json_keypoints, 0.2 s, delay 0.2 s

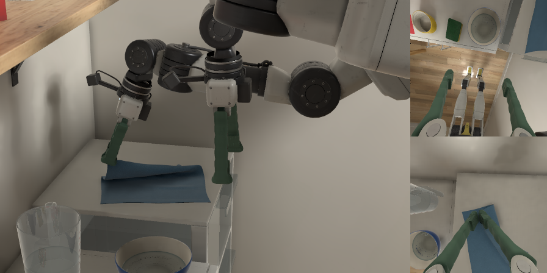R 807 -227 963, 35 8 -93, 22 -98 0, 2. L 509 0 1082, -6 0 -100, 0 -100 0, 124. Camera 351 1104 1582, 17 -91 -38, -98 -18 1
{"right": {"points": [765.0, -236.1, 1075.5, 804.8, -216.1, 963.5, 809.5, -237.4, 963.5]}, "left": {"points": [516.5, -0.3, 1201.4, 509.0, -72.4, 1081.7, 508.9, 71.6, 1081.6]}}

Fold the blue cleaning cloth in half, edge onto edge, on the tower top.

{"right": {"points": [768.0, -221.1, 1059.0, 806.1, -199.0, 946.6, 811.6, -223.8, 946.5]}, "left": {"points": [516.1, -0.2, 1201.4, 508.6, -72.4, 1081.8, 508.5, 71.6, 1081.5]}}
